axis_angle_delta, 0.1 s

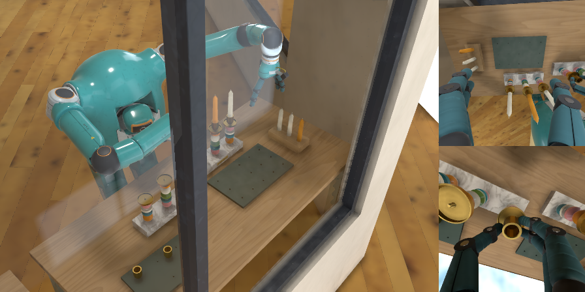R 354 34 177, 0 0 -100, -53 85 0, 24, tips 0 -23 146, 12 19 147, -12 18 147. L 445 367 394, 0 0 -100, 0 -100 0, 126, tips 0 75 145, 12 -74 147, -12 -74 147. Base. Camera 1395 -740 1432, -55 50 -67, 67 74 1

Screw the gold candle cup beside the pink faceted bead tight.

right position: 0.0 0.0 0.0; gripper: 0.6; thumb: 0.0 1.4 -0.5; index: 0.0 -1.1 -0.4; middle: 0.0 -0.9 -0.4
left position: 0.0 0.0 0.0
base: 0.0 0.0 0.0
